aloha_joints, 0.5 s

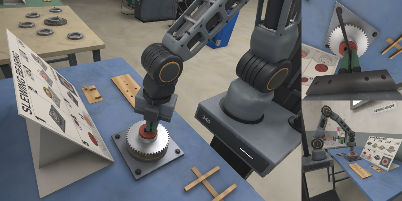R joints 9 14 122 -1 44 133, 427 -57 110, 0 -1 -100, -62 78 -1, 5. Torso joints 505. Base. Camera 652 214 482, -47 -61 -63, -83 55 8
[0.150, 0.245, 2.125, -0.013, 0.768, 2.329, 0.05, 0.505, 0.000, 0.000, 0.000]

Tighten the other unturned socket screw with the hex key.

[0.153, 0.238, 2.127, -0.009, 0.773, 2.416, 0.00, 0.505, 0.000, 0.000, 0.000]
